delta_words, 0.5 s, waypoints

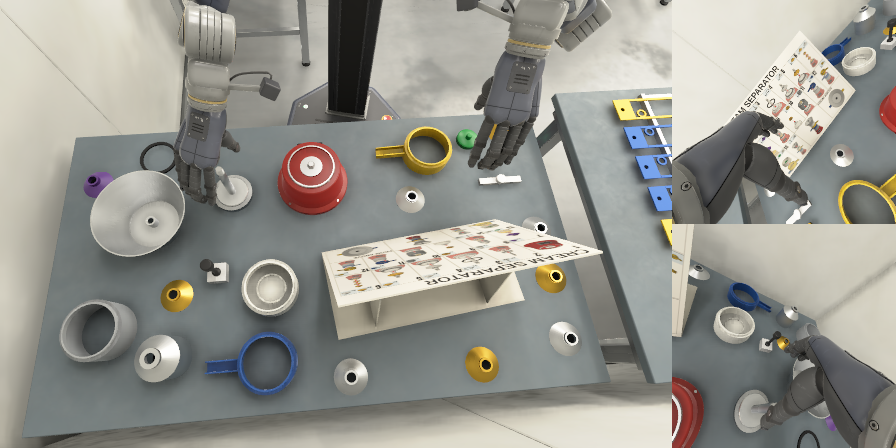R -201 607 312, -1 100 -2, -33 -2 -94, 96, tips 15 -12 123, 21 106 124, 4 106 125, -13 107 122, -28 104 102. L 258 525 353, 0 100 0, 17 0 99, 96, tips 15 12 123, 21 -106 124, 4 -106 125, -13 -107 122, -28 -104 102. Base. Camera 791, 2 94 33, 100 -2 0

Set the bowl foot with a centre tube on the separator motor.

R left 2 down 10 away 4 tipaway 1 cw 1 tipright 1t500500500 L right 0
